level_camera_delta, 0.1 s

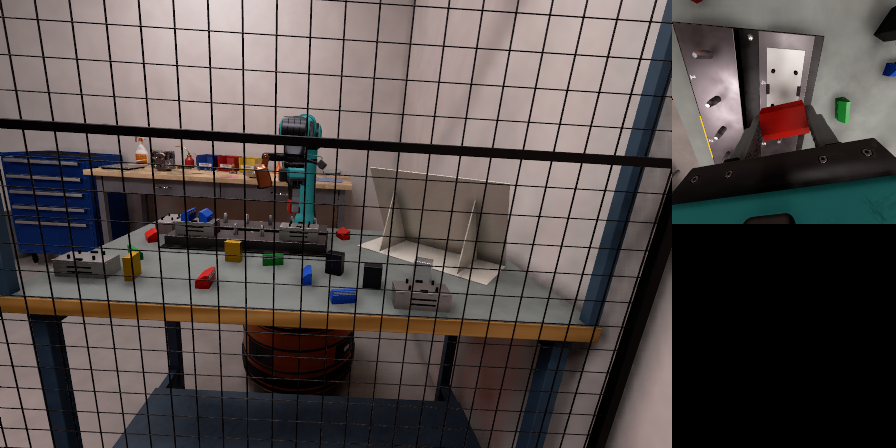R -121 209 992, 0 100 0, 30 0 -95, 56. Base. Camera 346, 1 25 97, 100 -6 0

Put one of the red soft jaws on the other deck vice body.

R541509502500530499490 B500500500
